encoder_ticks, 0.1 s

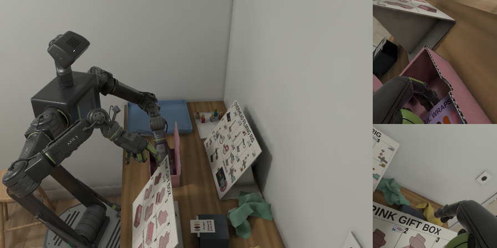R joints 104 75 -72 124 73 -81 49, 453 -299 332, 21 0 -98, 98 0 21, 96, tips 15 -12 123, 23 106 124, 6 106 125, -10 40 66, -21 39 60. L joints 48 31 -64 109 51 -64 -7, 438 15 21, 17 6 -98, -33 95 0, 45, tips 15 -17 124, 24 -77 125, 6 -76 125, -10 -42 56, -22 -42 51. Torso joints 373. Base. Camera 784 -1213 1142, -16 81 -56, 98 21 3
3229,2897,1225,3461,2881,1123,2607,96,15,-12,123,23,106,124,6,106,125,-10,40,66,-21,39,60,2594,2403,1315,3293,2624,1324,1970,45,15,-17,124,24,-77,125,6,-76,125,-10,-42,56,-22,-42,51,373,0,0,2048

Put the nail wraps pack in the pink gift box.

3229,2897,1225,3461,2881,1123,2608,96,15,-12,123,23,106,124,5,106,125,-10,40,66,-21,39,60,2594,2403,1315,3294,2624,1324,1970,44,15,-16,124,24,-78,125,6,-77,125,-11,-43,56,-21,-41,52,373,0,0,2048
